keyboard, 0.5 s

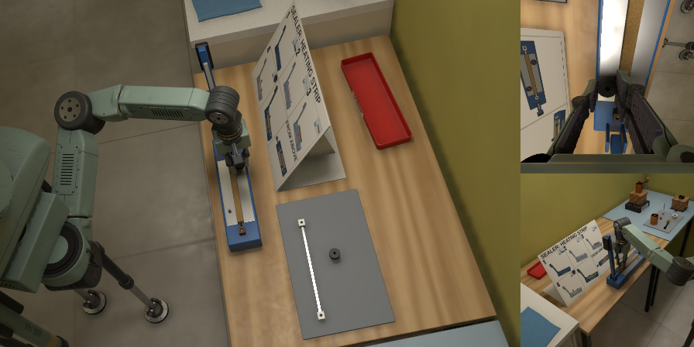R -204 1260 763, 0 100 -1, -97 0 -25, 24. Base. Camera 1351, -10 86 50, 99 12 0

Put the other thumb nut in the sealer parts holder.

> a1 r1 q50 x24
